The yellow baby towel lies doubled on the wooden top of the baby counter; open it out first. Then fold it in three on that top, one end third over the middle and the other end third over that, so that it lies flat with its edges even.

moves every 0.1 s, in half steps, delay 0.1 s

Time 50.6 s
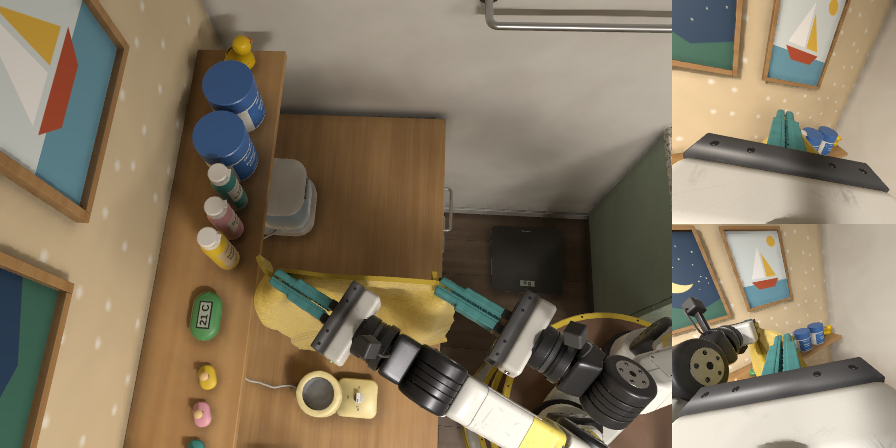C571 R518711293417504556556500583002e641763273 L457710298417503556556500583002e575764231

R506498497 L503498497
R503496489500498500500 L500498486
R501496482 L500498483
R500498480 L500498477500498500500
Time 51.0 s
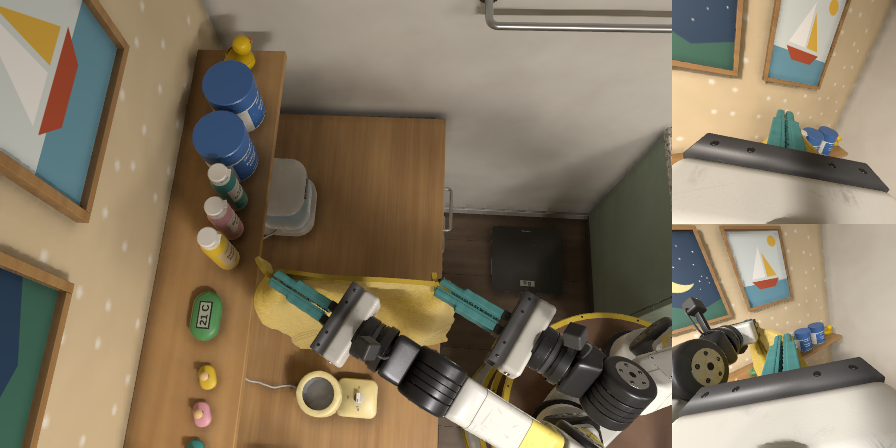C571 R518711292417504555555500583002e641763272 L457710297417503556556499583002e574765230

R498498479 L501498476
R501498479500498500500 L501498476499498499500
R501498479 L500498477
R500498477499498499500 L498498476500498500500
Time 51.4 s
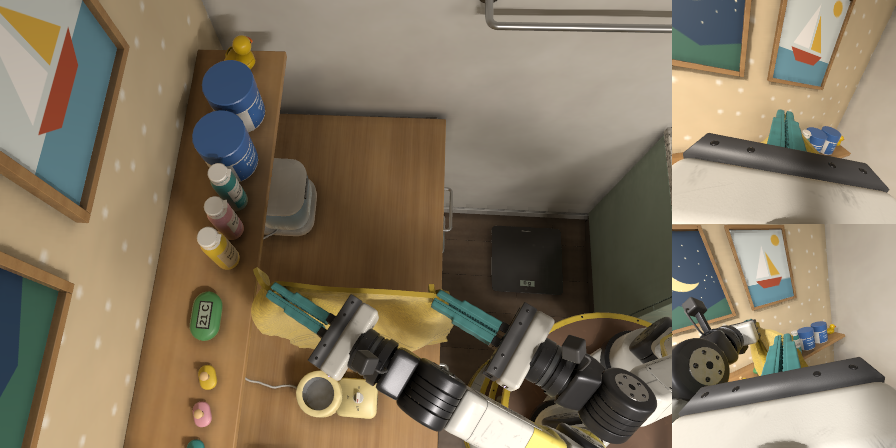C571 R517710288416504555555500584002e638764270 L456710292417504555555499583002e575765229

R498498476 L498498476
R500496477 L501498476499498501500
R500496477 L500500475
R500496477500498500500 L501498476499498499500
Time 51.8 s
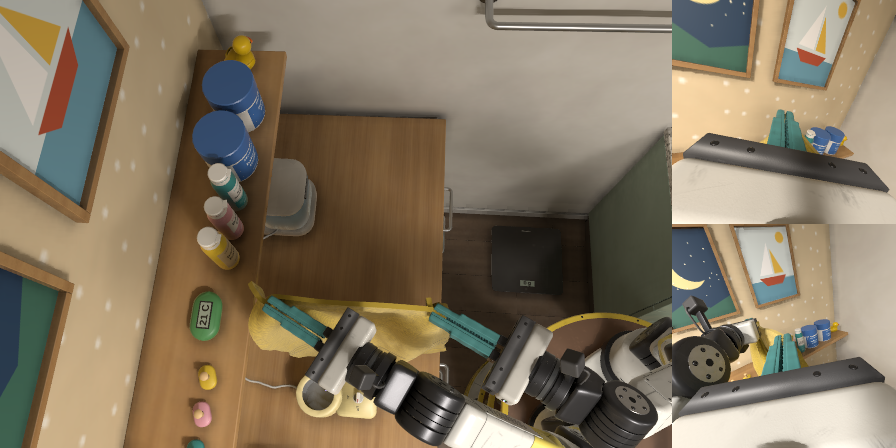C571 R515710283416505554554500584002e634766267 L455710287416504554554500584002e576764228

R498496479 L500498477
R500496480 L501498479
R498498479500498500500 L502498477500498500500
R500496477 L502496480
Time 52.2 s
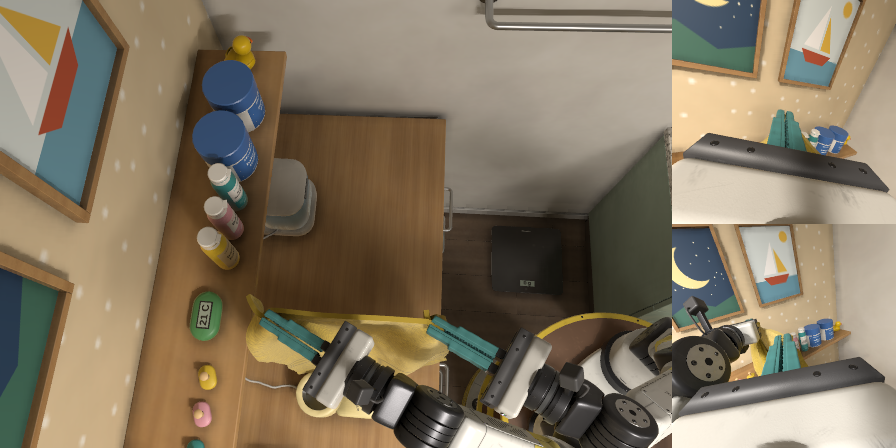C571 R514710278416506553553500585002e630768265 L454710282416505554554500584002e576765227

R501498484 L503498489
R503504497499500499500 L503504497
R506508511 L504508510499500499500
R507514521499500499500 L507514521497500497500
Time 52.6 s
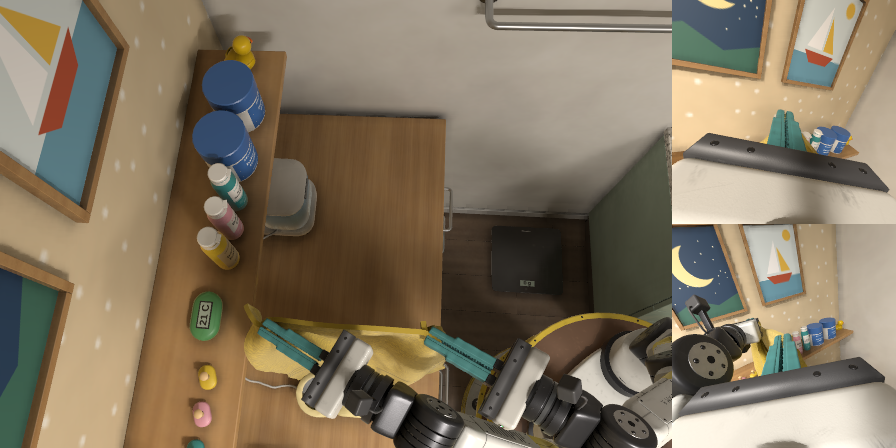C571 R513710275415506553553500585002e628769263 L454711279415505553553500585002e576764227

R508522530499502496500 L508524530497502497500
R508530535497504494500 L508532535497504494500
R509538539497504494500 L509536539497504494500
R509540539496506496500 L511538541497506494500
